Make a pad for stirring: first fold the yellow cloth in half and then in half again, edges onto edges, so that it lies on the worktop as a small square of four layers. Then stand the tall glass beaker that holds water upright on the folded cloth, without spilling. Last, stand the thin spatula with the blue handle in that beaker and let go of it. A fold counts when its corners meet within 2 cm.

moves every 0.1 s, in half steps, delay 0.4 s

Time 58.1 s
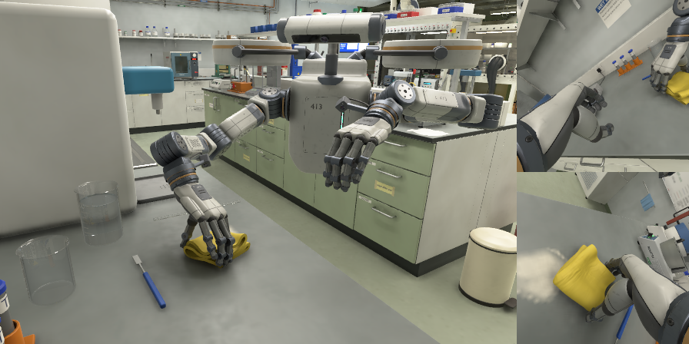C518 R474594407490598482587500451095t515491624i521601625m504601625r488601621l472600605e469558488 L538554399473591470561540568036t515479624i521428625m504427625r488427622l472425610e630530454

Rt500506500i500498500m500498500
Rt500496499r500498500l500498501
Rt500493499i500503499
Rt500493499m500501499r500499500
R502500499t500490498i500507498m500506499r500506500l500505498
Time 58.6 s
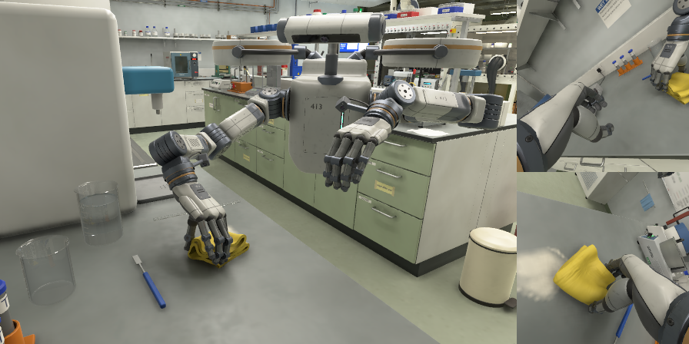C518 R473594407490598482587500451071t515509627i521593627m504596626r488595621l472597606e469557488 L538554399473591470561540568036t515479624i521428625m504427625r488427622l472425610e630530454

Rt500482495i500514495m500513497r500515498l500511494
R502500499t500480494i500517494m500516496r500519496l501513492
R502500499t500484494i500513495m500512496r500515496
R503500498l500507495
hold
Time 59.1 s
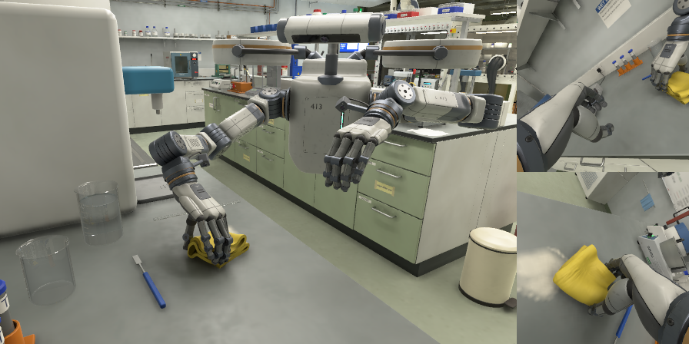C518 R473594407490598482587500451081t515501625i521596626m504598625r488595622l472595607e469557488 L538554399473591470561540568036t515479624i521428625m504427625r488427622l472425610e630530454

R502500499m500501500
Rl499503498
R502500499l499504498
R502498499
R502494499l499504497
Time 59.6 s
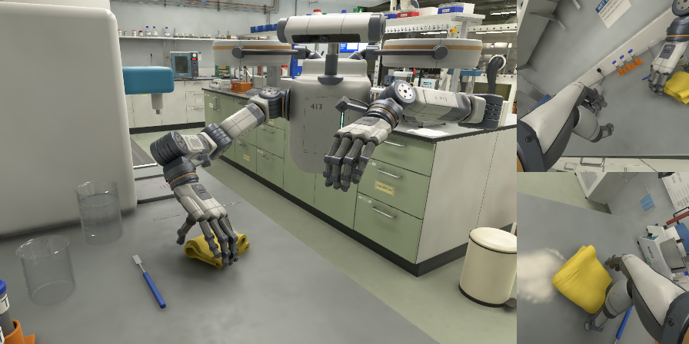C518 R474594406490598482587500451096t515480618i521614620m504614621r487615617l473606601e470557487 L538554399473591470561540568036t515479624i521428625m504427625r488427622l472425610e630530454

R500488500l499503498
R500478500e493484499
R499470498l500501499
R499466498
R500466500
R500468500l499503498
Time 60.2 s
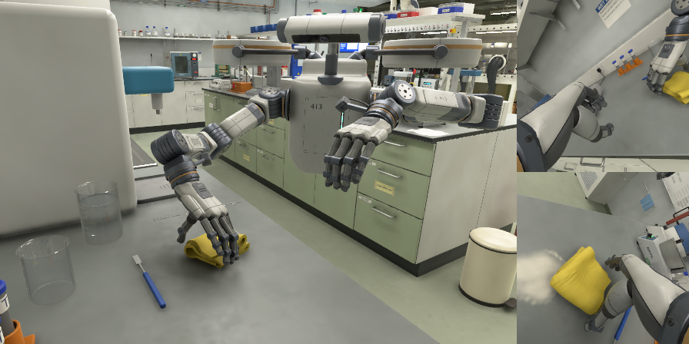C518 R474593406490598482587500451096t515480618i521614620m504614621r487615617l472611598e470557487 L538554399473591470561540568036t515479624i521428625m504427625r488427622l472425610e630530454

R500478500
R500488500l499503498
hold
hold
hold
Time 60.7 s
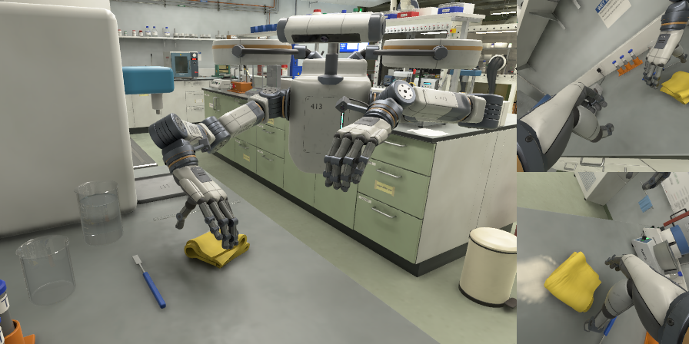C518 R474585406490598482587500451096t515480618i521614620m504614621r487615617l473609599e469552486 L538554399473591470561540568036t515479624i521428625m504427625r488427622l472425610e630530454

Ri500499500
Rt500502502i500497502m500498501r500499500l500499500
Rt500506503i500495503m500496502r500497501l500498502
Rt500507504i500492504m500494503r500494503l500496503
Rt500507504i500494503m500494504r500493504l500497502
Rl500496503
Rt500502501l500496503
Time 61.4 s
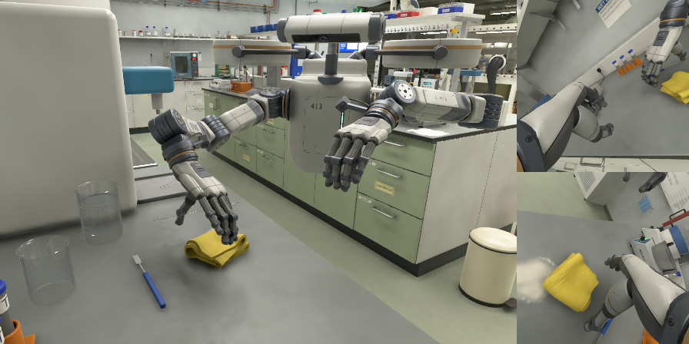C518 R474582406490598482587500451096t515481619i521612621m504613621r487614617l472611597e469551486 L538554399473591470561540568036t515479624i521428625m504427625r488427622l472425610e630530454

Rm500499500
Rt500502501m500498500r500498500l501497502
R504500500t500512501i500488501m500488500r500488500l501490505
R508502498503502501500m500488500r500488500
R514504497508504502500t500512501i500487501m500489500r500488500l500492504
